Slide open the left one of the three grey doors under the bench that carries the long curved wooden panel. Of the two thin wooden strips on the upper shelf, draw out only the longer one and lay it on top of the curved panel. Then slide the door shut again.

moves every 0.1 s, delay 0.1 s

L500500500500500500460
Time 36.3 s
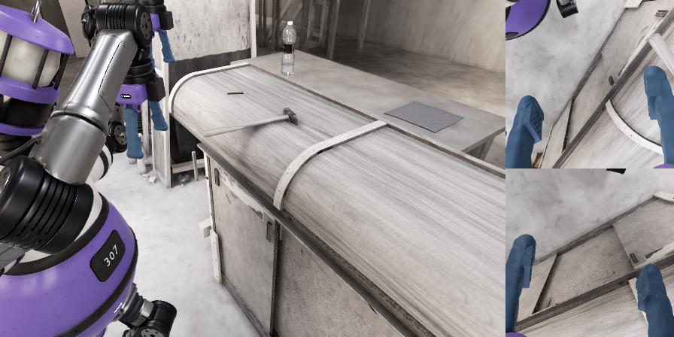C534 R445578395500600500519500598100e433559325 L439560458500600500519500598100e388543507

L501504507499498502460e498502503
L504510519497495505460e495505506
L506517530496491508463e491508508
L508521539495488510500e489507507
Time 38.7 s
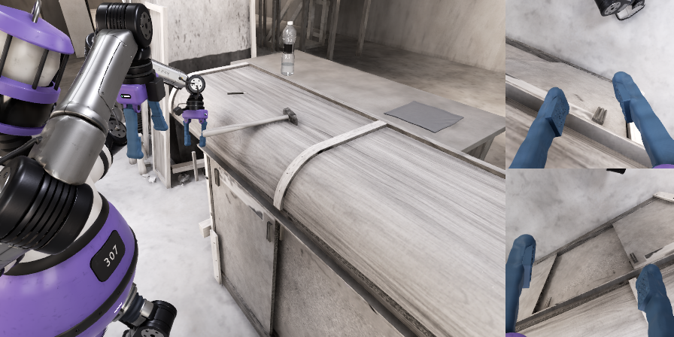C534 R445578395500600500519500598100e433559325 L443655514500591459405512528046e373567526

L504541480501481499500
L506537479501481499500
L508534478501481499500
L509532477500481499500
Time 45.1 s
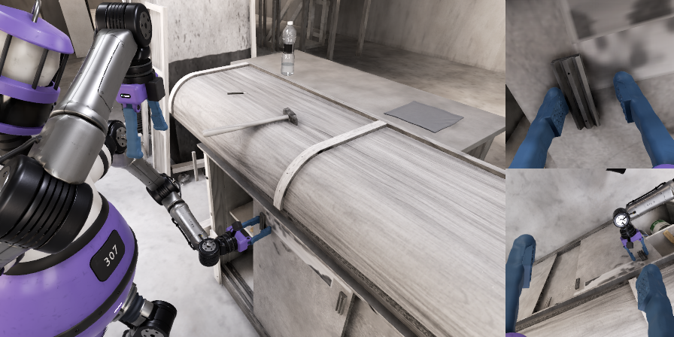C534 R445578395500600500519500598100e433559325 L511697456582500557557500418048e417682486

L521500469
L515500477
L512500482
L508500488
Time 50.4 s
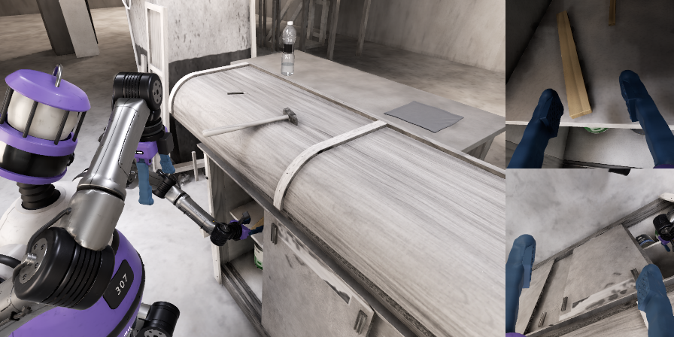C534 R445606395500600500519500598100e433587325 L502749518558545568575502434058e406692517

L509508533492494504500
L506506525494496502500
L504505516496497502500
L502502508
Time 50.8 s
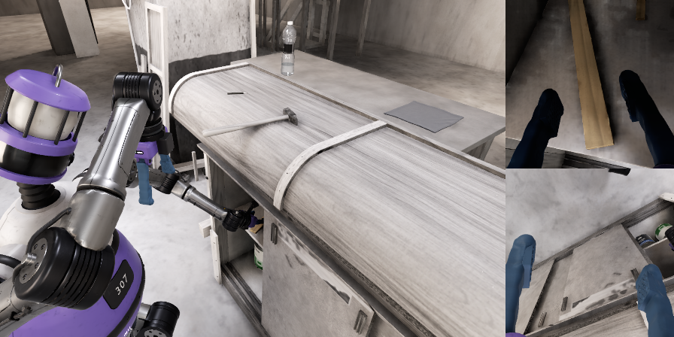C534 R445606395500600500519500598100e433587325 L506753531550555567580500440058e409690519

L501500503499500500500
hold
hold
L505502506
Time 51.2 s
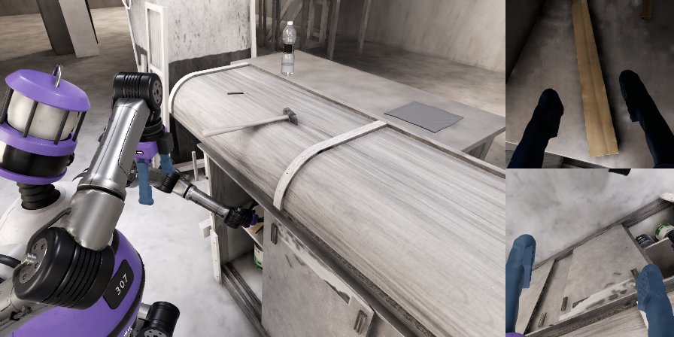C534 R445606395500600500519500598100e433587325 L506753533549556566581499441058e409690519

L510505513
L515508521
L518510527
L522512531
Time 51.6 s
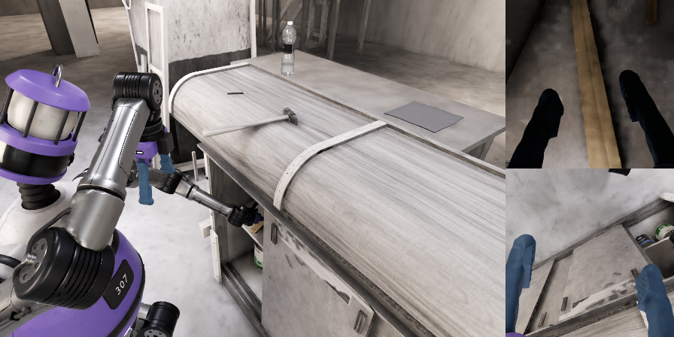C534 R445606395500600500519500598100e433587325 L511756540549556567581499441058e414691517

L523514533500501500500
L520515529
L516516523
L511515514
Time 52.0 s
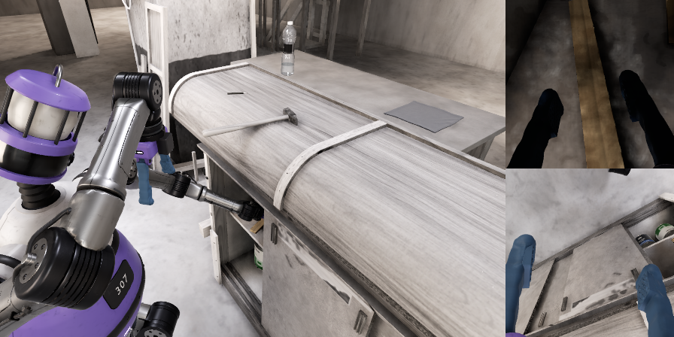C534 R445606395500600500519500598100e433587325 L521762554549556566580500441058e425692510

L505513507
L502508502
hold
hold
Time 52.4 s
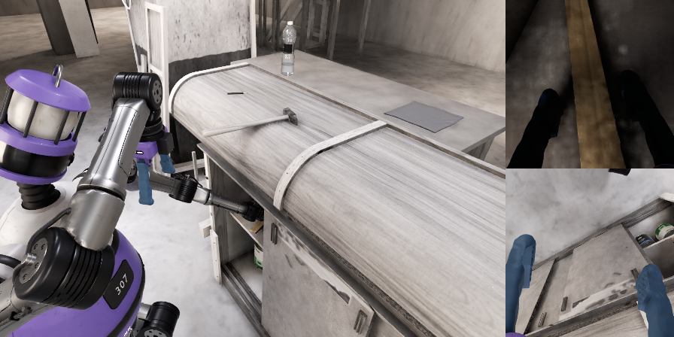C534 R445606395500600500519500598100e433587325 L523766557549556566580500440059e429693506

hold
L500501500500500500460
L500501500500500500460
L500500500500500500460
L500500500500500500460
L500500500500500500467
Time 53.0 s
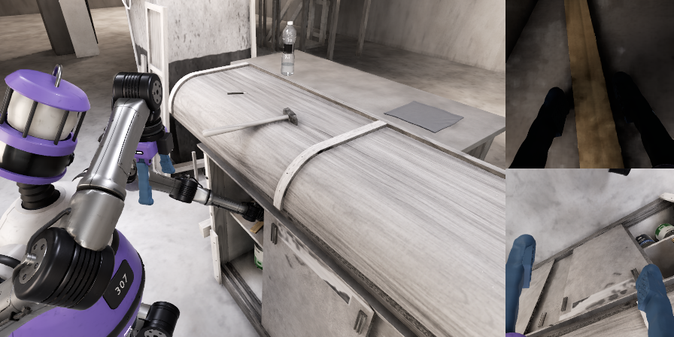C534 R445606395500600500519500598100e433587325 L523766557549556566580500440033e429693506

hold
L499496499
L497490496
L493485491
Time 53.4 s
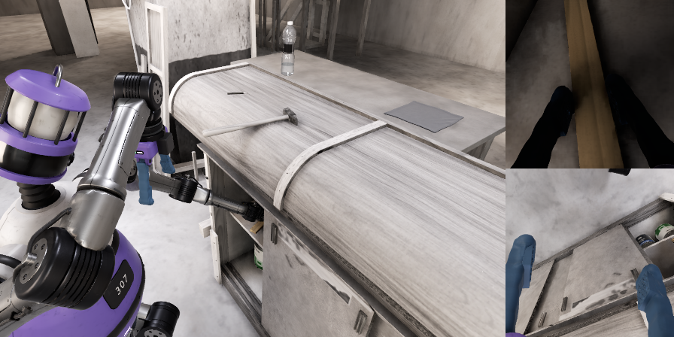C534 R445606395500600500519500598100e433587325 L523765556549556566580500440032e427693508

L489485484
L488489483
L490493486
L494496491
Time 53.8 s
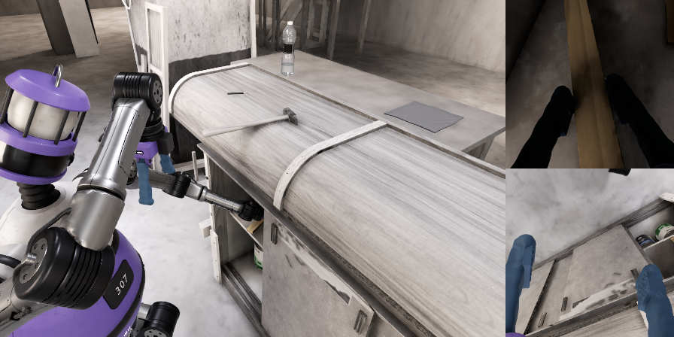C534 R445606395500600500519500598100e433587325 L518760550549556566580500440032e419691514

hold
hold
hold
hold
L494496492501502498500
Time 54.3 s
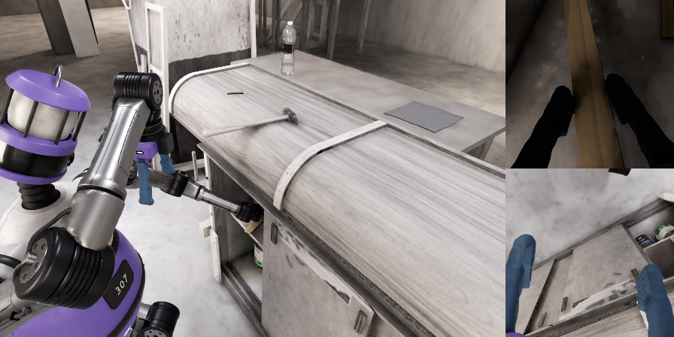C534 R445606395500600500519500598100e433587325 L517759548549556566580500440032e419691514

L486491482503504497500
L478487473505506496500
L474484467507508495500
L471483464507509495500
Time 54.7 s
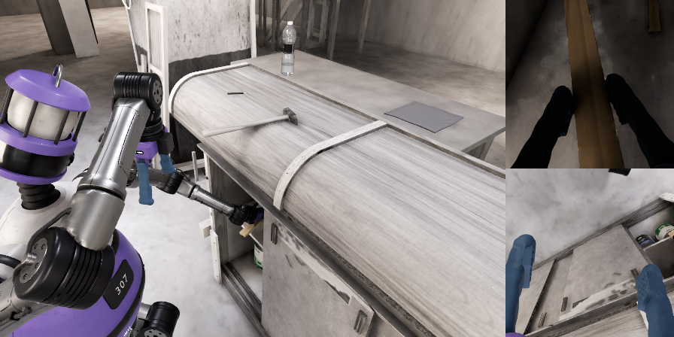C534 R445606395500600500519500598100e433587325 L510755539557550565576499434032e408689520

L469484464505509495500
L466484464504510496500
L464484463504510497500
L463484463503510497500
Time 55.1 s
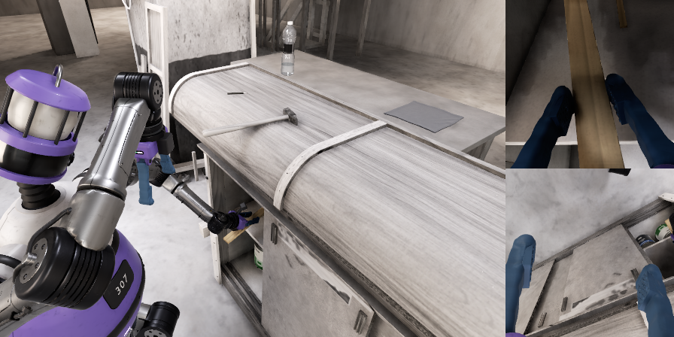C534 R445606395500600500519500598100e433587325 L495747522569541559565500424032e397682527

L463484464502511498500
L465485464502512498500
L467486464501512498500
L467487464501512498500
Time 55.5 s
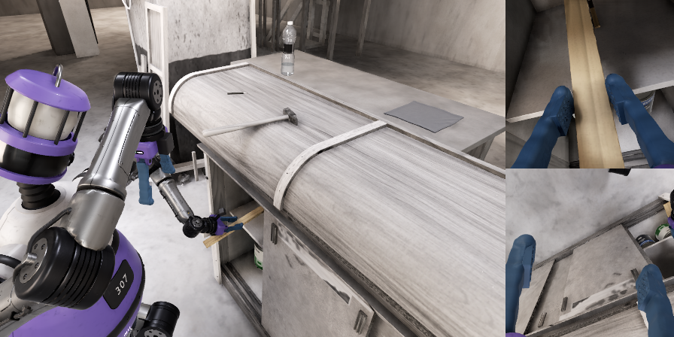C534 R445606395500600500519500598100e433587325 L479740506580538547550500414032e391674531

L466486463501513498500
L465486462500514498500
L467486461500515498500
L471486458500516496500
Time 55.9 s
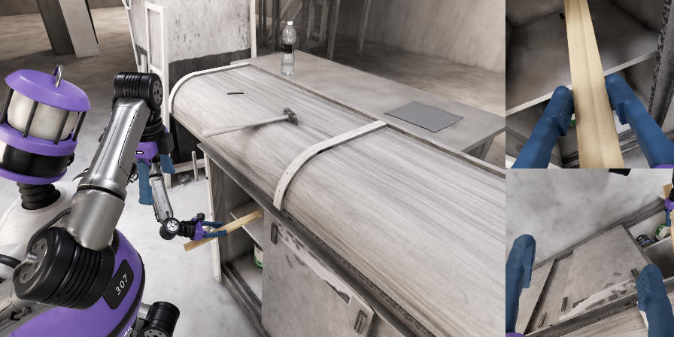C534 R445606395500600500519500598100e433587325 L463734489589535529532499405032e387669534

L475485456500516495500
L480481454501517494500
L487477452502517493500
L497476452503515492500
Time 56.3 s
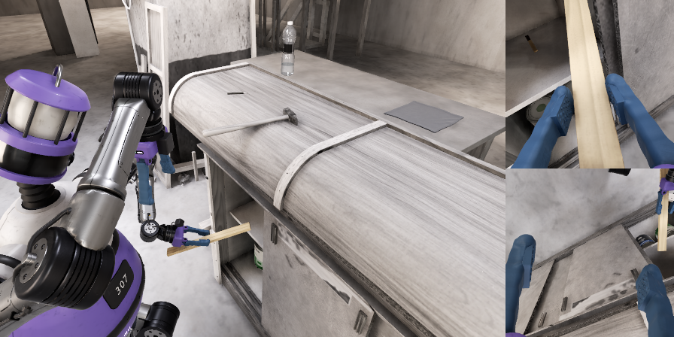C534 R445606395500600500519500598100e433587325 L453726469596528507507499400032e383671533

L507474455503513491500
L515474462502511491500
L520475469502508492500
L518480478502505494500
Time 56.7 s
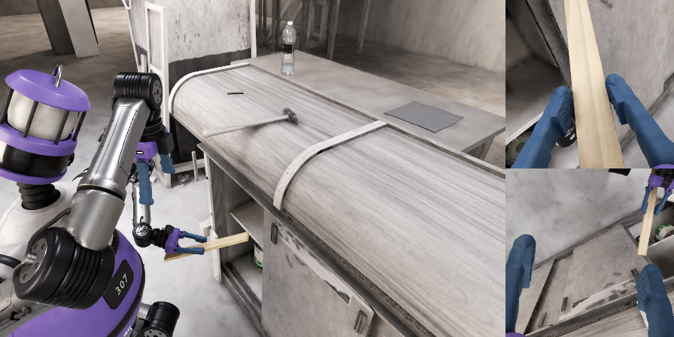C534 R445606395500600500519500598100e433587325 L456715451598515490490503401032e383679528

L514486486501503496500
L508493493
hold
hold
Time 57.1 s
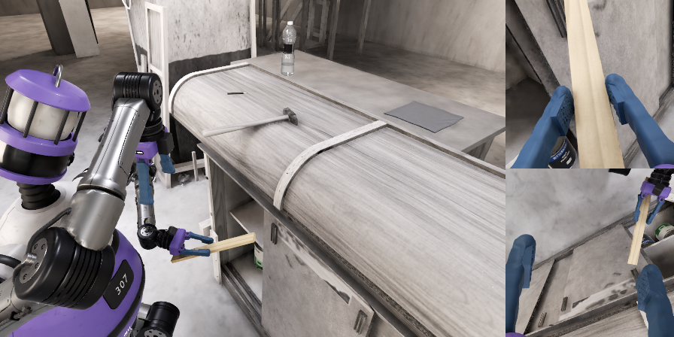C534 R445606395500600500519500598100e433587325 L461710446599511487486505401032e384682527

hold
R500499500 L500498500
R500494500e500494500 L500494500e501494500
R500487500e500487500 L500488500e500487500
R499482500e500482500 L500482500e500482500
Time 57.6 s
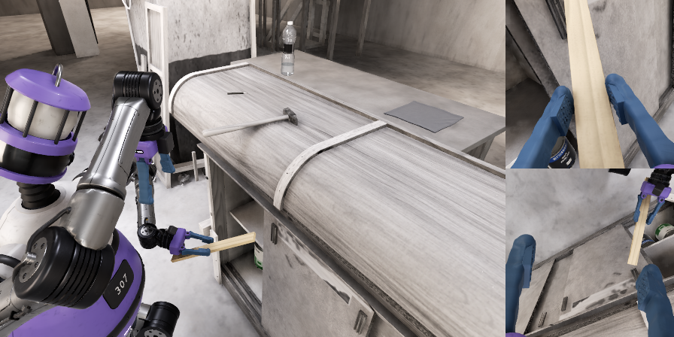C534 R445604395500600500519500598100e433584325 L461708446599511487486505401032e384679527

R500478500e499479501 L500477500e500479501
R500476500e499478502 L500475500e501478501
R500477500e499479501 L500477500e500479501
R500479500e500480501 L500479500e500480500
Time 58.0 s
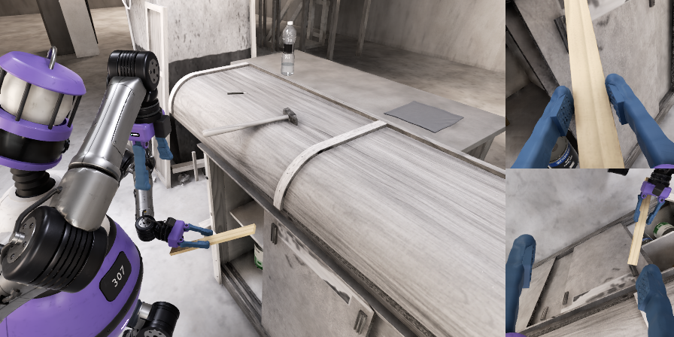C534 R445594395500600500519500598100e433575325 L461697446599511487486505401032e384669527

R500480500e500480500 L500480500e500480500
R500480500e500480500 L500480500e500480500
R500480500e500480500 L500481500e500480500
R500481500e500480500 L500481500e500480500
